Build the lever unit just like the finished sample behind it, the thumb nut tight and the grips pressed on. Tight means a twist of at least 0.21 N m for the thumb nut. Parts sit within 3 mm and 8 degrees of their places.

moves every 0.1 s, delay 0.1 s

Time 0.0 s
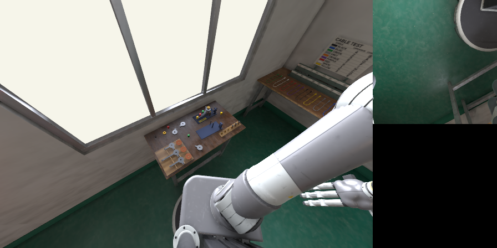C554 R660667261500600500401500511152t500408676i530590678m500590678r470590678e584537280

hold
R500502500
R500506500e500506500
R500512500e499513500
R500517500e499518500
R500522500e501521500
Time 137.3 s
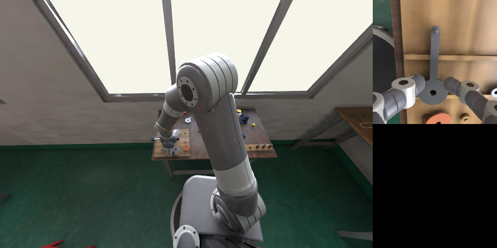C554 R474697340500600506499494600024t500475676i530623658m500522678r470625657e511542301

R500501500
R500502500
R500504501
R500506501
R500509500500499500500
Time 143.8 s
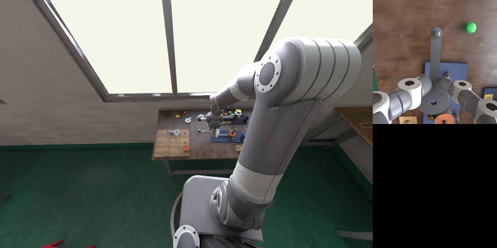C554 R548676362503600506503494600005t500483675i530596676m500512677r470595676e549532293

R539499514500501499500
R537500512
R534501510500501499500
R528502507
R524503505
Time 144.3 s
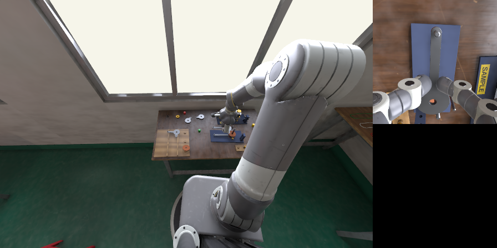C554 R568676368504600506505494600005t500483675i530596676m500512677r470595676e556535298

R521503503
R518503503
R514503502
R510502501
R507501500
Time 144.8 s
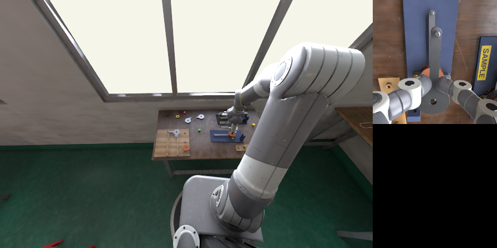C554 R578679370504600506505494600005t500483675i530596676m500512677r470595676e560537300

R504500500
R502500501
hold
hold
hold
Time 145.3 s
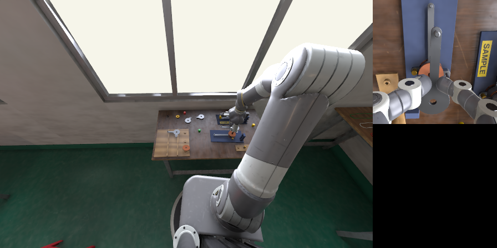C554 R579679370504600506505494600005t500483675i530596676m500512677r470595676e561538300

R500500499
R500501499
R500503500500500499500
R500504500500500498500
R500505500
R500505499500500499500
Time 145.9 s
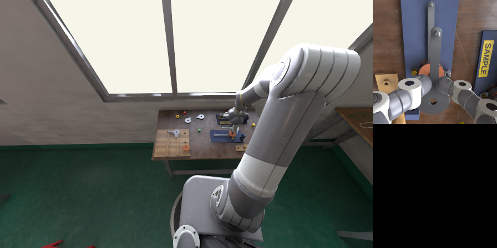C554 R580681370506600506505494600005t500483675i530596676m500512677r470595676e560538301

R500506500
R500506500
R500504500
R500503500
R500502500
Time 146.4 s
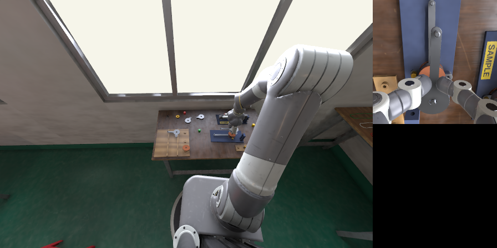C554 R579684370507600506505494600005t500483675i530596676m500512677r470595676e560539303

R500501500
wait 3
R500500500
R500501500
R500502500
R500503500
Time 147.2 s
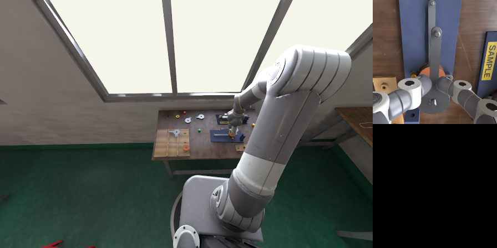C554 R579685370507600506505494600005t500483675i530596676m500512677r470595676e561540304

R500505500
R500506500
R500506500
R500505500
R500505500
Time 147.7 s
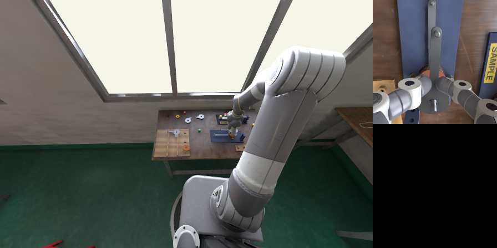C554 R579688370507600506505494600005t500483675i530596676m500512677r470595676e561541306

R500504500
R500503500
R500502500
hold
hold
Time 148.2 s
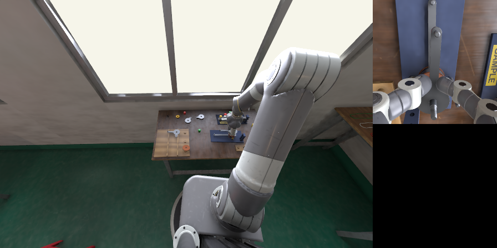C554 R579690370507600506505494600005t500483675i530596676m500512677r470595676e561542307

hold
R500500500
R500501500
R500503500
R500505500
R500507500
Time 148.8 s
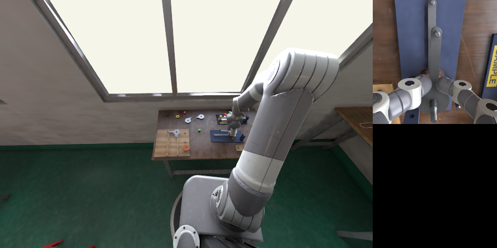C554 R579691370507600506505494600005t500483675i530596676m500512677r470595676e562543308

R500508500
R500508500
R501508500
R501507500
R500506500
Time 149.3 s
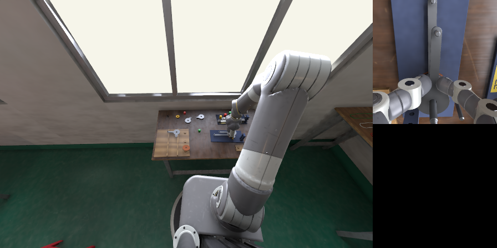C554 R580696370507600506505494600005t500483675i530596676m500512677r470595676e562545311

R500504500
R500502500
hold
hold
R500501500500499500500
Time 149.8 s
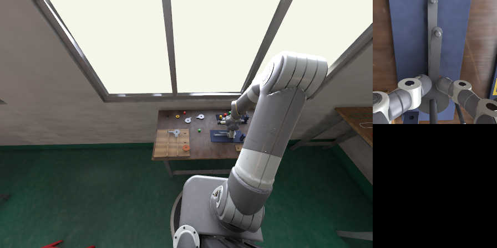C554 R580697370507600506505494600005t500483675i530596676m500512677r470595676e562546312

R500502499500498500500
hold
R500500500t500514494m500478490
Rt500505498m500492497
Rt500499500m500501500
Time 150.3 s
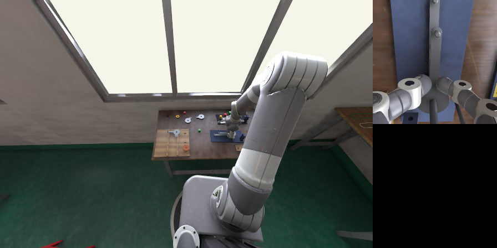C554 R579698370507600506503494600006t500483675i530596676m500512678r470595676e563546312

Rt500498500m500502500
Rt500497500m500503500
Rt500496500m500503500
Rt500493500i500514493m500508500r500514492
Rt500495500i500517491r500520489
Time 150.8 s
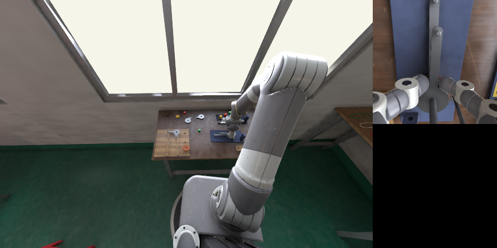C554 R579698370507600506503494600016t500478675i530599675m500517678r470597675e563546312

Rt500497501i500519488m500506500r500520488
Rt500498501i500514490r500516489
Ri500512491r500511492
Ri500508493r500507494
Rr500503497
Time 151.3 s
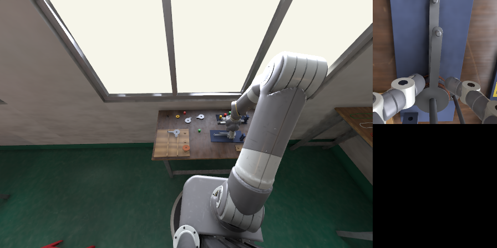C554 R579698370507600506503494600025t500474676i530623659m500523678r470623659e563546312

Ri500503497r500503497
Rr500503497
R500499500i500505496
R500496500i500505496r500503497
R500492500i500503497r500503497
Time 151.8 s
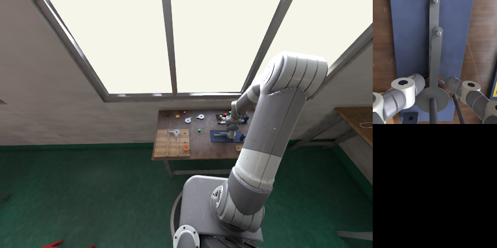C554 R579697370507600506503494600026t500474676i530624658m500523678r470620661e563546312

R500485499500499500500
R501478498500498501500r500503497
R502473495498492502500i500503497r500503497
R503471492496486503500r500503497
R504475492496484503500r500507494
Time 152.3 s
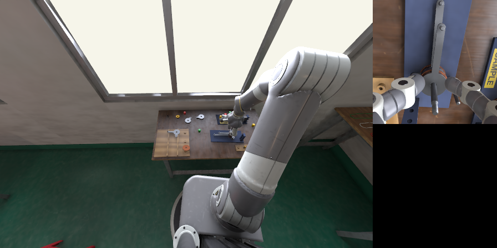C554 R580685368504600504491496600026t500474676i530622659m500523678r470617663e564540302

R504481491497483502500
R505488492497482502500r500508493
R506492492497482501500r500503497
R507495492498483501500
R506497492499483501500
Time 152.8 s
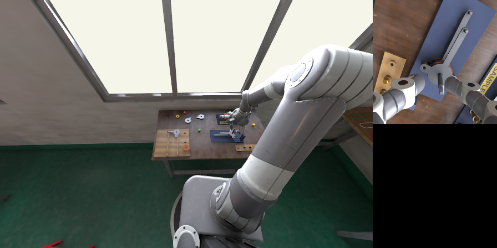C554 R583678363500600500459500591026t500474676i530622659m500523678r470624657e568537296

R507498493499482500500
R508499493499482500500
R508500492500482500500
R508501492500483500500
R508501492500483500500
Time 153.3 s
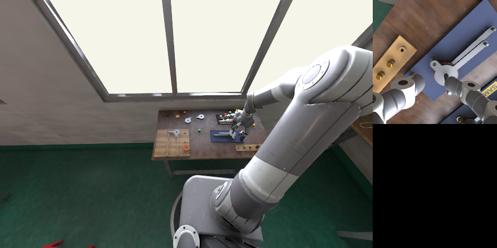C554 R587677359500600500430500571026t500474676i530622659m500523678r470625657e571537293

R508501493500482500500
R509501493500482500500
R509501493500483500500
R508502493500483500500
R508501492500482500500
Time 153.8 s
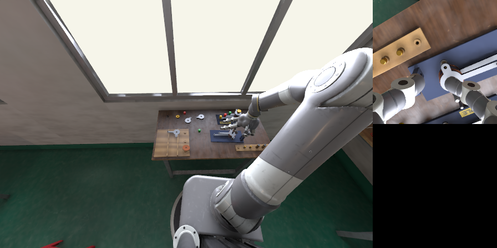C554 R592678355500600500410500543026t500474676i530622659m500523678r470625657e575537289

R508501492500482500500
R508501493500483500500
R508501493500483500500
R508501492500482500500t500501500i500502498m500499500
R508501492500482500500i500504497
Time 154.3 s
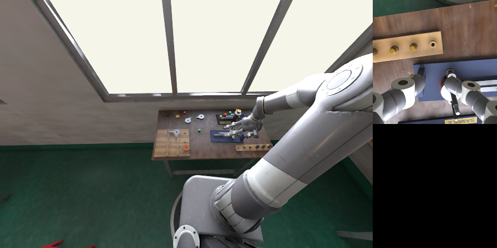C554 R596679350500600500400500509025t500474676i530622659m500523678r470625657e579537286

R509502493500483500500
R509503493500483499500i500502498
R508504493500482499500
R508506493500482500500
R510509493500483500500
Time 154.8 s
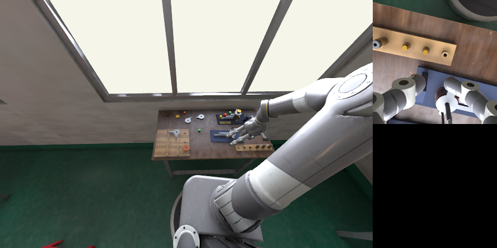C554 R601681346500600500403501475024t500475676i530625657m500523678r470625657e583538283

R511514493500483500500e518509498
R510519494500483500500e520512501
R508522496500487500500
R506522498500492500500
R503520499
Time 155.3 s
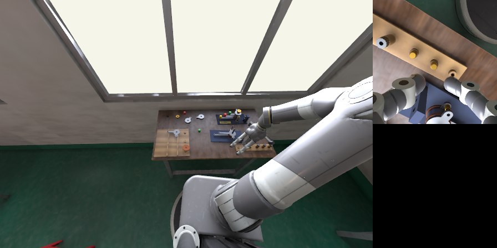C554 R606691344500600500413500450024t500475676i530625657m500523678r470625657e592544285

R500516500
R499511500
R500507500
hold
hold
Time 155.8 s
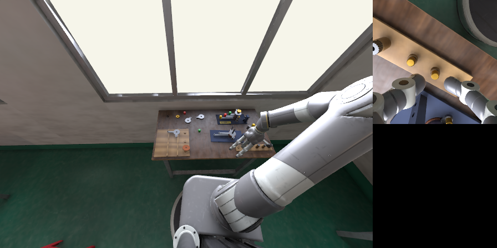C554 R606697344500600500413500450024t500475676i530625657m500523678r470625657e595547288

hold
R500501500
R500502500
R499504500
R499506500
R499508500
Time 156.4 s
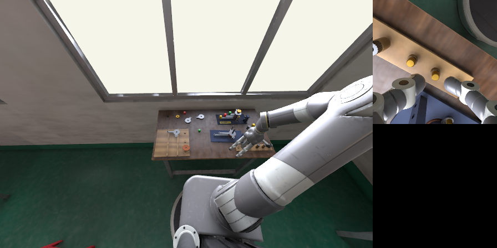C554 R606698344500600500413500450024t500475676i530625657m500523678r470625657e595548289

R500509500
R500508500
R499507500
R500505500
hold
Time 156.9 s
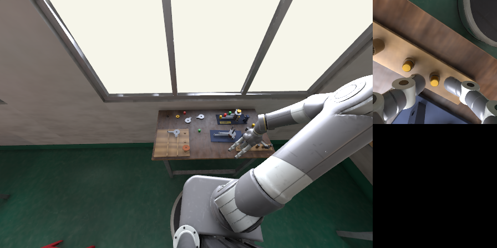C554 R606703344500600500413500450024t500475676i530625657m500523678r470625657e596550292

R500501500
hold
hold
hold
Rt500505500m500495500
hold
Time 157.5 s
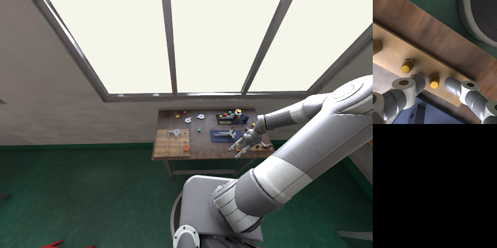C554 R606703344500600500413500450024t500475676i530625657m500522678r470625657e596550292

Rt500505500m500495500
Rt500505500m500495500
Rt500505500m500495500
Rt500501500m500499500
Rt500504499i500498502m500495498r500497502
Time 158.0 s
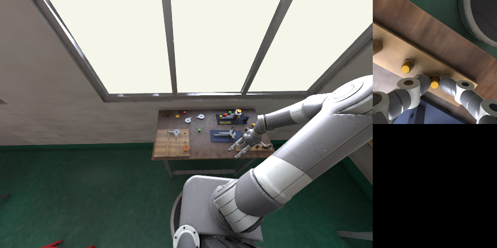C554 R606703344500600500413500450010t500482676i530625657m500516678r470625657e596550292

Rt500506497i500493506m500491496r500493506
Rt500508497m500489496r500493506
Rt500507497i500492506m500490496r500492506
Ri500492506m500489496r500492506
Ri500492506r500492506
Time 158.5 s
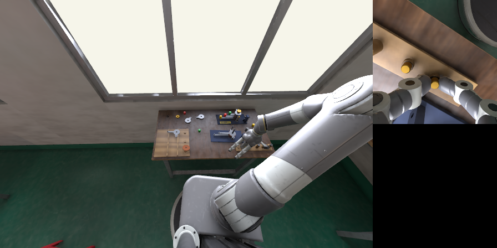C554 R606703344500600500413500450007t500484675i530615665m500514677r470615665e596550292

Ri500492505r500492505
Ri500492505r500492505
Ri500492505r500492505
R500499500i500492505r500492505
R500498500i500493504r500492504
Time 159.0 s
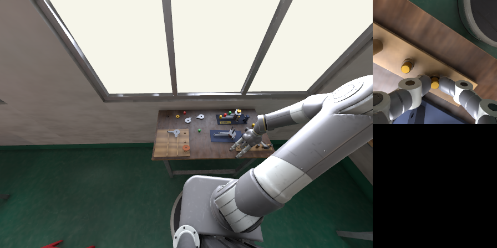C554 R606703344500600500413500450007t500484675i530603673m500514677r470603673e596550292

R500497500
R500495500
R500494500i500498501m500490496r500497501
R500493499
R500494499
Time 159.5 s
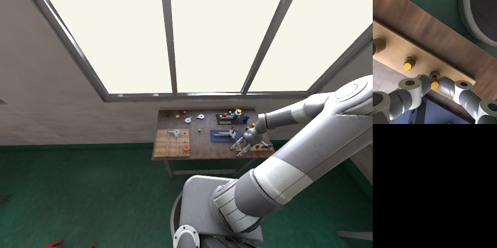C554 R606700344500600500413500450007t500484675i530598675m500514677r470595676e595548290

R500496500
hold
hold
hold
R499497500
R498493500500501500500
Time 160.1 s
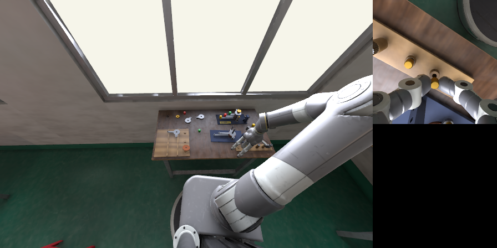C554 R606699344500600500413500450007t500484675i530598675m500514677r470595676e595547289

R496487500500503500500
R493483500500505500500
R488481503500508500500
R483482508500510500500
R479488514500512500500
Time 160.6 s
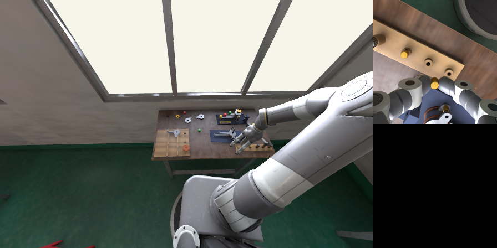C554 R600690345500600501408501461007t500484675i530598675m500514677r470595676e588542287

R477495517499513500500
R477499518499513500500
R479500518500512500500
R484502518501509500500
R489504518501506499500
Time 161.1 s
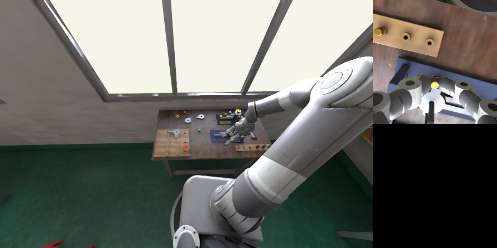C554 R589689355501600500402501483007t500484675i530598675m500514677r470595676e582542294

R494507515500504499500
R497508510500502499500
R499508505
R500506503
R500505501
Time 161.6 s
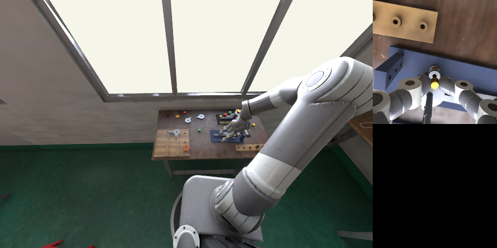C554 R587693360502600500401502487007t500484675i530598675m500514677r470595676e582545300

hold
R500501499500501500500
hold
hold
hold
hold
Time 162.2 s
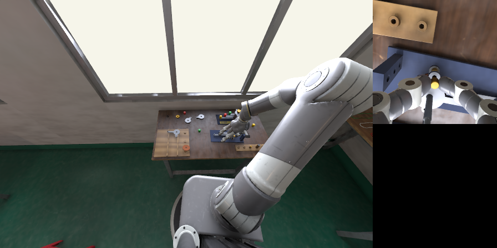C554 R587694360502600500401502487007t500484675i530598675m500514677r470595676e582546301

R500500500
R500501500
R500502500
R500502500
R500502500
R500503500
R500503501
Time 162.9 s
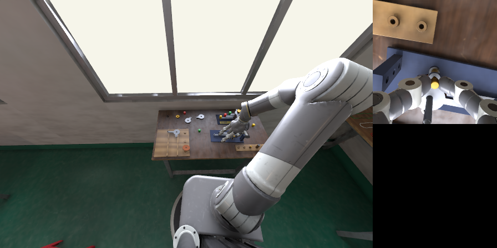C554 R587695360502600500401502487007t500484675i530598675m500514677r470595676e582546301

R500502501
R500501500
R500501499
hold
hold
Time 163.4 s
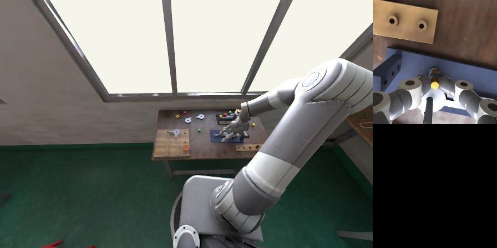C554 R587696360502600500401502487007t500484675i530598675m500514677r470595676e582547302

R499501500
Rt500505498m500492497
Rt500502499m500497499
Rt500499500m500501500
Rt500498500m500502500
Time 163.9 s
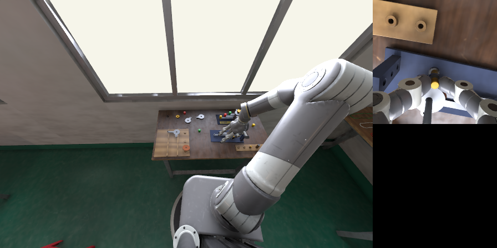C554 R587696360502600500401502487008t500483675i530598675m500514678r470595676e582547302

Rt500497500m500503500
Rt500496500m500503500
Rt500497500i500502499r500502499
Ri500513492m500502500r500514493
Rt500498500i500520488m500502500r500520489
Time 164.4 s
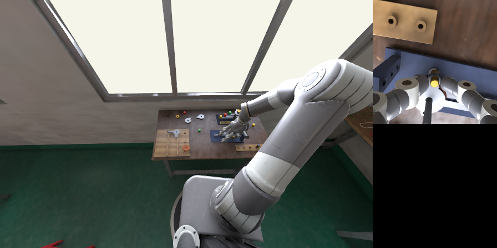C554 R587696360502600500401502487016t500479676i530599675m500518678r470596675e582547302

Ri500519487r500519488
Ri500514490r500515489
Ri500508493r500511492
Ri500505495r500507494
Ri500503497r500504497
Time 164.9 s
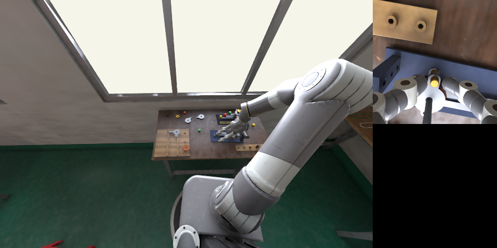C554 R587696360502600500401502487019t500478676i530622659m500520678r470622659e582547302

R500497499
R500493499r500501499
R499485498
R496478498t500496500m500504500
R486473499500501501500r500504497
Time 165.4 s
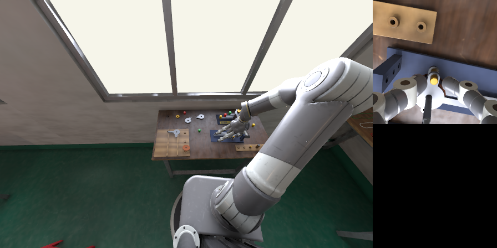C554 R587691360502600500401502487019t500477676i530624657m500520678r470622660e580543298

R474472502500503502500t500496500m500504500
R464479508499505501500t500496500m500505500r500503497
R459487514499507501500t500496500
R458495520500508501500t500495500m500505500
R459501524500509500500t500496500m500504500
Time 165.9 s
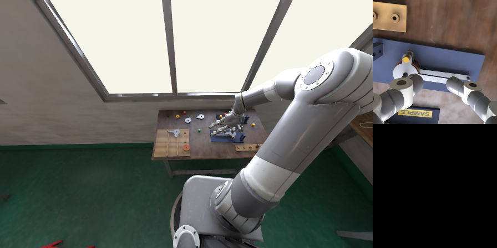C554 R570680364501600500400501496032t500471676i530624657m500527678r470625657e571539297

R459504526500509500500t500495500m500504500
R459504526500509501500t500496500m500504500
R459503525500509501500t500496500m500504500
R459504524500509500500t500496500m500504500
R459505525501509500500t500496500m500504500
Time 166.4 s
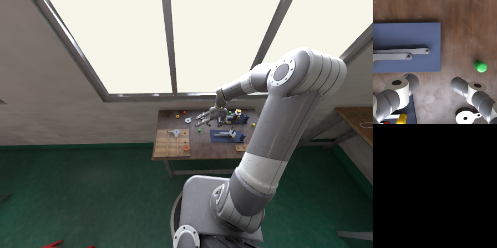C554 R547682378500600499401500514044t500465676i530624657m500533678r470625657e561545311

R459504526501509500500t500496500m500504500
R460503525501509500500t500496500m500504500
R460504525500509500500t500496500m500504500
R461505525500509500500t500496500m500504500
R463507524501508500500t500496500
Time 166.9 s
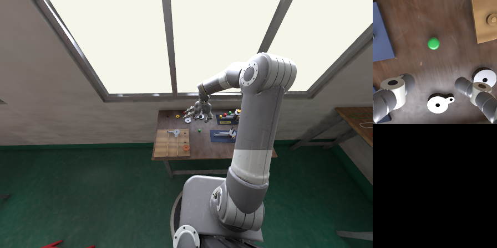C554 R524684392501600499405501532055t500460676i530624657m500539678r470625657e549553323

R468510521501507501500m500502500
R473513518501505501500
R480516515501504500500
R484518513501503500500
R487516511501502500500
